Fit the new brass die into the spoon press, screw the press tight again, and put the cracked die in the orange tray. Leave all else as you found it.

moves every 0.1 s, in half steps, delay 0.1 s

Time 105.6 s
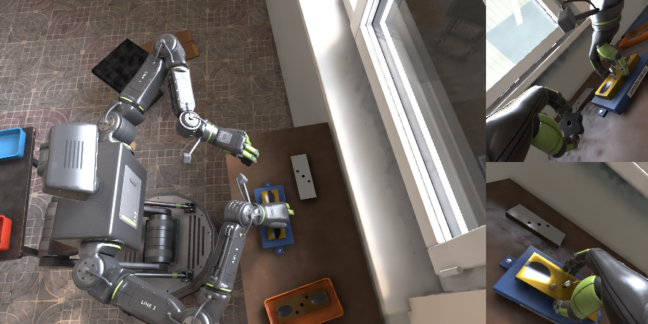C566 R504779324497600508599502515048t515515624i524578625m506578626r490543556l478542551e455736243 L484766367547588492418547532036t515479624i524425625m506431625r490457556l478458551e420734454

R497490499t500498500i500502500m500502500
R497484499t500497500i500504500m500504500
R497468499t500490499i500510499m500510499r500499502l500499501
R501450502t500490499i500510499m500511499r500498506l501497503e500472507
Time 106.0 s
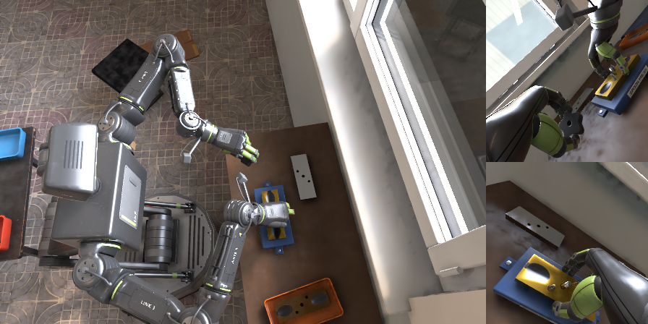C566 R504777324497600508599502515053t515512625i524580626m506580626r490543556l478542551e455736243 L484766367547588492418547532036t515479624i524425625m506431625r490457556l478458551e420734454

R516444523497498499500t500494500i499505500m500506500r500499504l501498505e508464533
R533452548t500499500m500501500r500499503
R546478566495500499500t500502500r500499505l500500502
R556502574493500497500m500499500l500501503
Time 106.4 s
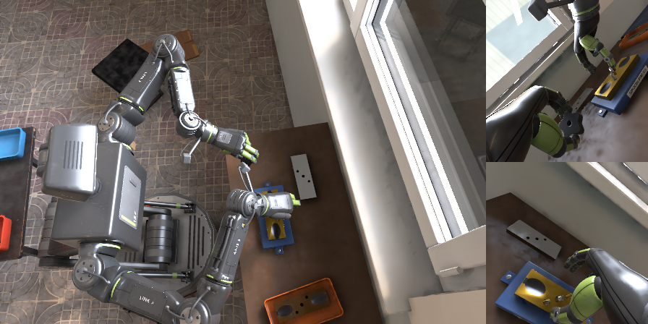C566 R508766329497600507599502516071t515503624i524589625m506589625r490541560l479539555e456730250 L484766367547588492418547532036t515479624i524425625m506431625r490457556l478458551e420734454

R558516577493500497500t500501500r500500504
R558520577495500496500l500500502
R555526572495500496500
R551534565495500496500l500500501
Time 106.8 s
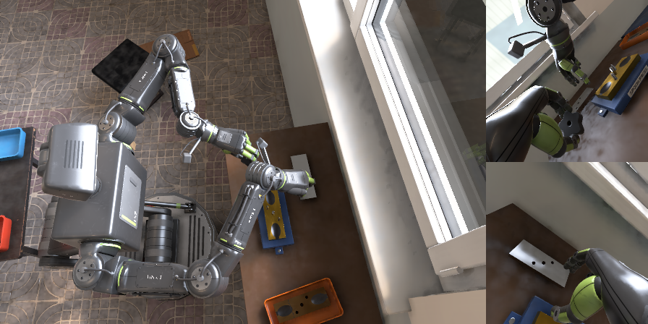C566 R520768347498600502599502516068t515505624i523588625m506589625r490540566l478540558e461730273 L484766367547588492418547532036t515479624i524425625m506431625r490457556l478458551e420734454

R537540550l501500501
R524536532
R513522513
hold
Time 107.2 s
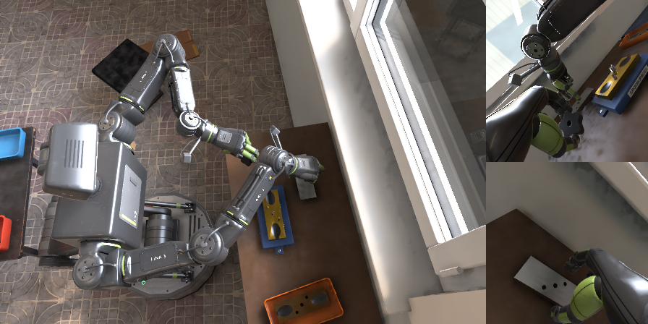C566 R529776359499600500599501516068t515505624i523588625m506589625r490540566l479539559e460735291 L484766367547588492418547532036t515479624i524425625m506431625r490457556l478458551e420734454

hold
hold
R499516498t500502500e499500498
R498532497t500507500i500498500m500497500r500500499l500500499e501512495
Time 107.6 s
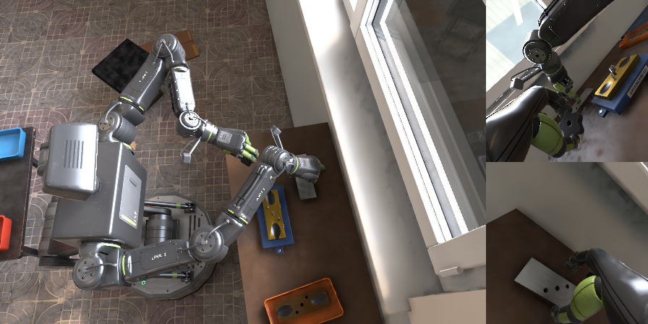C566 R530777359500600500599500516068t515505624i523588625m506589625r490540566l479539559e460736292 L484766367548588492418547532036t515479624i524425625m506431625r490457556l478458551e420734454

R498534497502498499500t500502500i501500500m500499500r500500501l500499500e504520491 Lt500478494i498514497
R498530497t500505500i500497500m500497500r500500499
R500516496t500498500i500499500m500499500r500500501l500500501
hold
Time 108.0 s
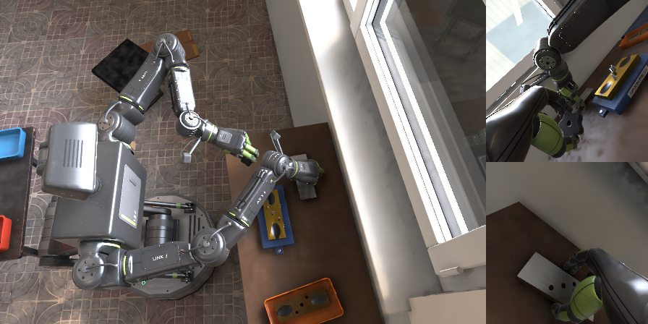C566 R530784359500600500599500517063t515509624i524587625m506587625r490540566l479539559e461738290 L484766367548588492418548532035t514479624i524425625m506430625r490457556l478458551e420733454

R497498499 Lt503479495
hold
Rt500506500i500495500m500495500
Rt500506500
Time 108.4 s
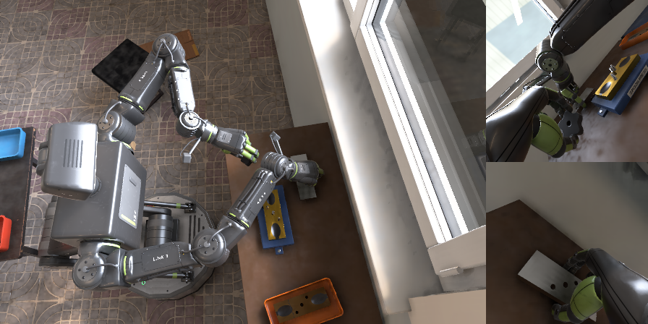C566 R530786359500600500598500517063t515508624i524586625m506586625r490540567l479539560e461739290 L484766367547588492418547532036t514479624i524426625m506430625r490457556l478458551e420734454

Ri500495500m500495500
Rt500504500i500495500m500495500 Lt504478495m500507499
Rt500504500i500495500m500495500
Rt500501500i500499500m500499500
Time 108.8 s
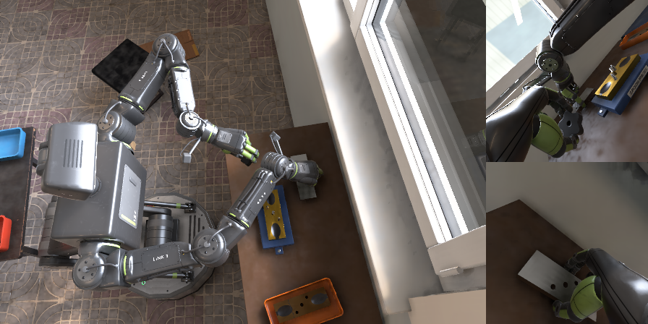C566 R530786359500600500599500517052t515513624i524581626m506581626r490540567l479539560e461739290 L484766367547588492418547532036t514479624i524426625m506430625r490457556l478458551e420734454

Rt501514498i499494499m500493498r500500498l500500498
Rt502528494i499487498m499487496r500500497
R498492497t503537490i499482497m499482495r500500497l501500497
R493470492i499482497m499482495r500500497
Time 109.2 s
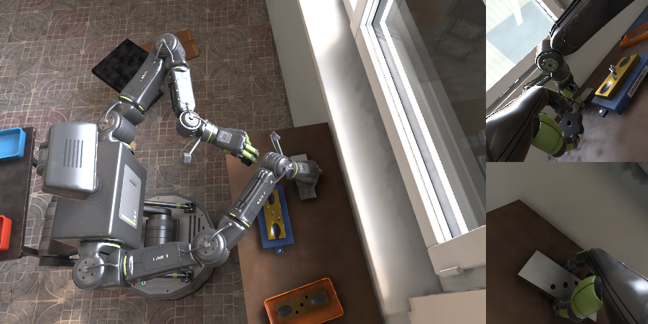C566 R530786359500600500598500517049t515515624i523579625m506579625r490540565l478539558e461739290 L484766367547588492418547532035t515479624i524425625m506431626r490457556l478458551e420734454

R488440484t503537489i498480496m500480494r500500497l501501497
R481406476r500500497
R472388465r500500497l500500498
R459404450r500500497l500500498e495452438
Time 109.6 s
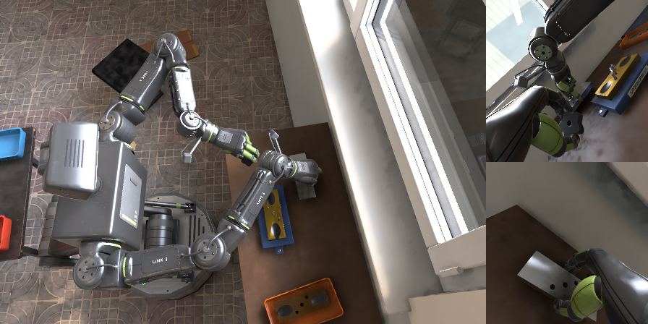C566 R528776356500600500599500517048t515516624i524579625m507579625r490540561l479540555e461734286 L484766367547588492418547532035t515479624i524425625m506431626r490457556l478458551e420733454

R446434432e494460415
R437464419r500501498l500501498e491476403
R434480413e486490399
R434490413498502501500e481498402
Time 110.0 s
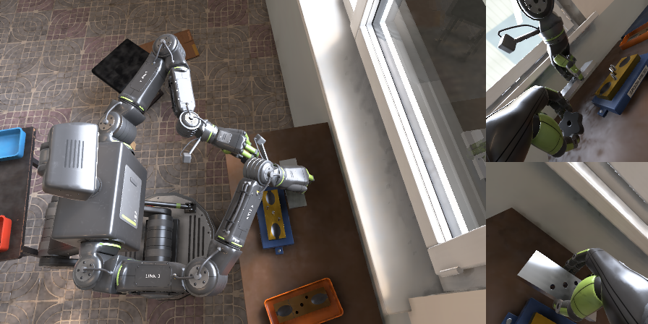C566 R517762342501600500599499517048t515516624i524579625m507579625r491540558l479540553e460726268 L484766367547588492418547532035t515479624i524425625m506431626r490457556l478458551e420734454

R439492422r499501499l500501499e478498416
R454504443e481504437
R472514465501500502500e488510461
R488510484r500501499e495506484
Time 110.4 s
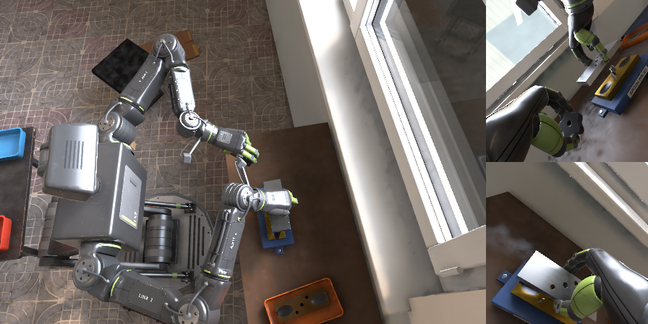C566 R505763326501600500599499516048t515516624i523579625m507579625r490541557l478541552e455726249 L484766367547588492418547532035t515479624i524425625m506431626r490457556l478458551e420734454

Re498498497
R497492499
hold
hold
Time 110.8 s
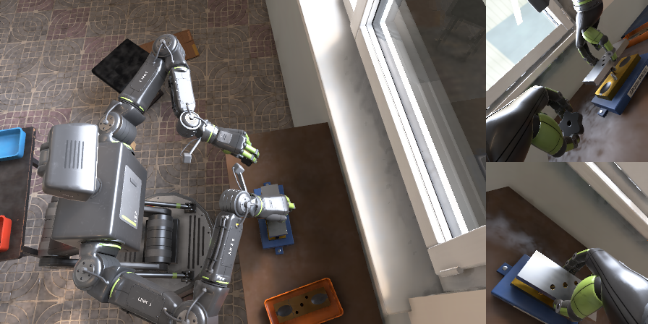C566 R504765324500600500599500516048t515516624i523579625m507579625r490542556l478542551e454727247 L484766367547588492418547532035t515479624i524425625m506431626r490457556l478458551e420734454

R497500499501500502500
R496508500502502503500
R496508500502502503500
R497504499
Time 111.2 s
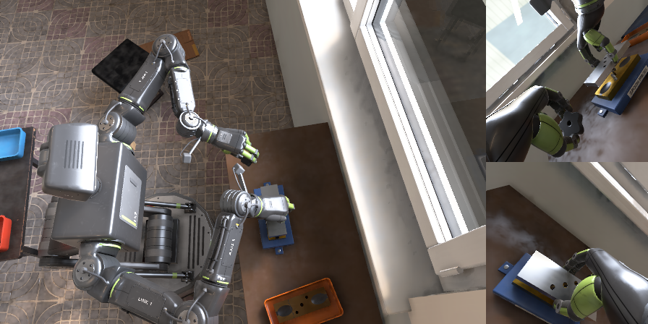C566 R503767324499600501599501515048t515516624i523579625m507579625r490542556l478542551e455728247 L484766367547588492418547532035t515479624i524425625m506431626r490457556l478458551e420734454

R499502498
R499502498
hold
hold
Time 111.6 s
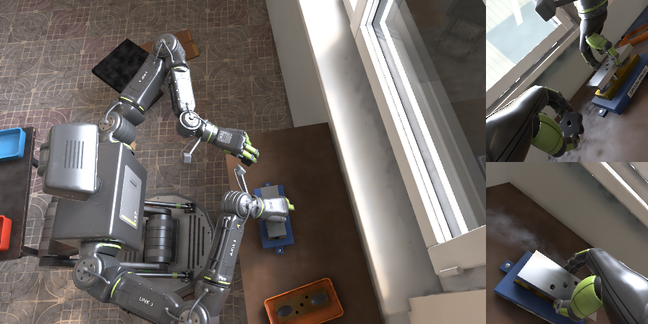C566 R503770325498600501599502515048t515516624i523579625m507579625r490542556l478542551e455730246 L484766367547588492418547532035t515479624i524425625m506431626r490457556l478458551e420734454

hold
R496496498
R496502498
R497506499
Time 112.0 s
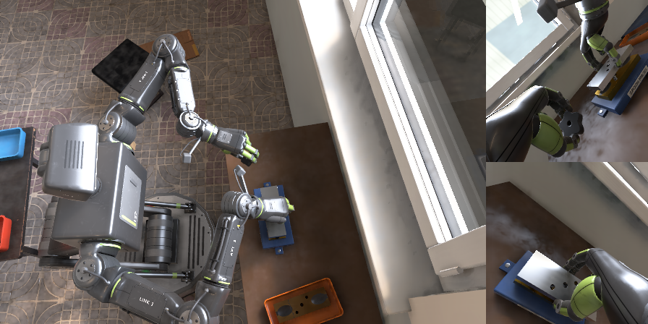C566 R503771324498600501599502515048t515516624i523579625m507579625r490542556l478542551e455730246 L484766367547588492418547532035t515479624i524425625m506431626r490457556l478458551e420734454

R497506499
R497504499503500501500
R499500498
R499500498
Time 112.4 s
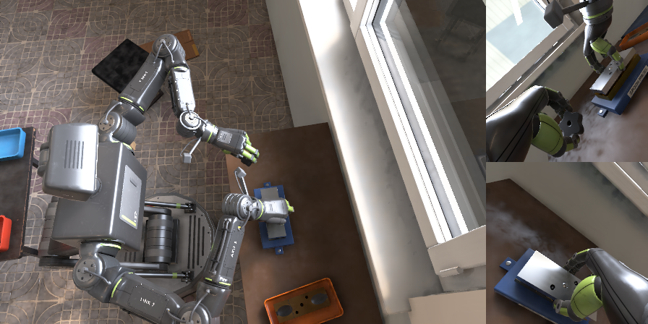C566 R503773324497600502599502515048t515516624i523579625m507579625r490542556l478542551e455732246 L484766367547588492418547532035t515479624i524425625m506431626r490457556l478458551e420734454

R499500498 Li497515497m501507497
R497500499501500502500
R497496499
hold
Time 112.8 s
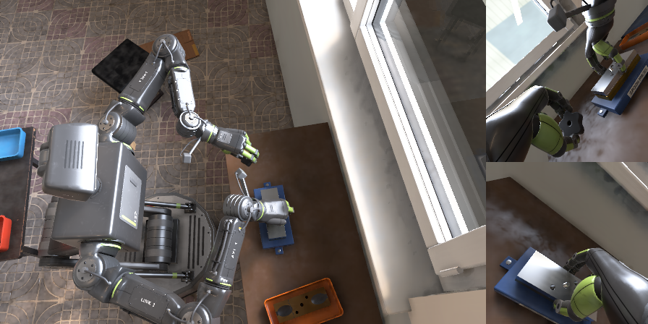C566 R503775324497600503599503515048t514516624i523579625m507579625r490542556l478542551e455733246 L484766367547588492418547532035t515479624i524425625m506431625r490457556l478458551e420734454

Rt505537488r500501499
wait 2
R497498499t502520497i499490499m499490498
R497496499t499500500i500499500m500499500
R497490499500500500500t500498500i500502500m500502500r500499500
R497484499t500497500i500504500m500504500
R496468498t500489500i500510500m500510500r500499502l500499501
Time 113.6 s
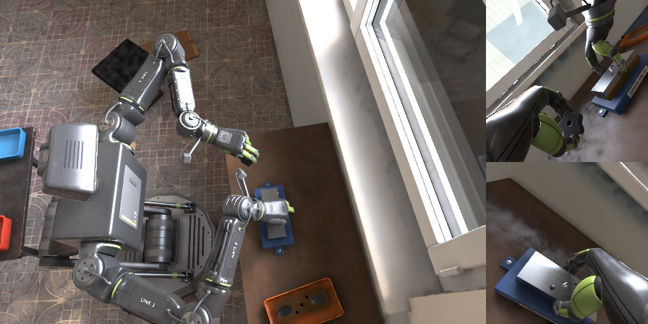C566 R503774325497600503599502515052t514514625i524580625m507580626r490543556l478542551e455733246 L484766367547588492418547532035t515479624i524425625m506431625r490457556l478458551e420734454

R497452495t501486500i500513500m500513500r500499506l500499503
R494432485500500496500t501491500i500506500m500506500r500500505l500499503e488466488
R488424468498500489500t500498500r500499503l501499506e480462475
R479442441499498482500r500500502e466478443
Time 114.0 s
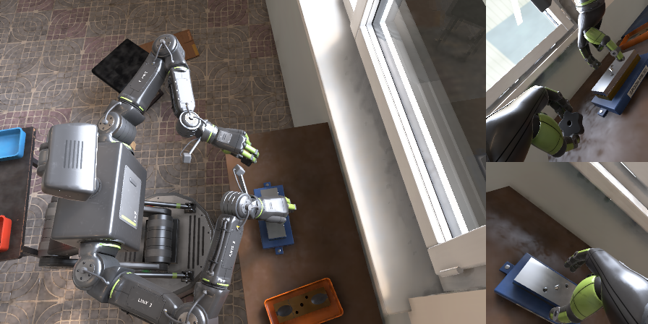C566 R503764323499600503599501515076t515501625i524592626m507592626r490541561l478541554e454728245 L484766367547588492418547532035t515479624i524425625m506431625r490457556l478458551e420734454

R471466417499498475500t500502500r500500502e452500417 L499496494500498500500
R468482407499500470500r500500502l500500502e442512407 L507492480499488505500
R468486407499500470500r500500502e434516409 L515488463496478512500
R470488406497498472500r500500502l500499501e423518411 L525484448494468517500t502477494i497516497
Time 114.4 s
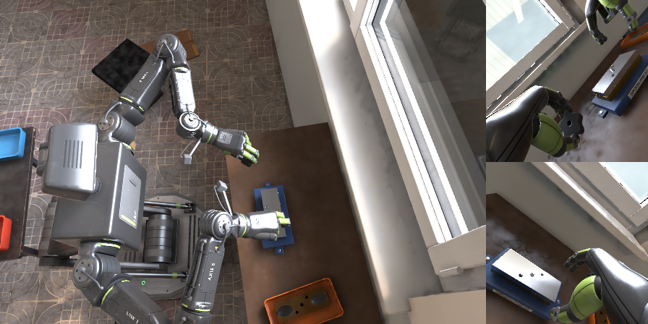C566 R498755308517599502597483516072t515503625i523591626m507591626r490541563l479540559e444726229 L484765366546588493416546529035t515479624i524425625m506431625r490457556l478458551e423733452

R468490407497498472500 L529482439494460522500t502478494i497515497
R468490412497500472500r500499501 L530480433494456522500t502477494i497516497
R471490420498500473500r500499501 L529480431494456522500
R476490437498500480500 L528480434494458522500t502474492i497517496m500509497
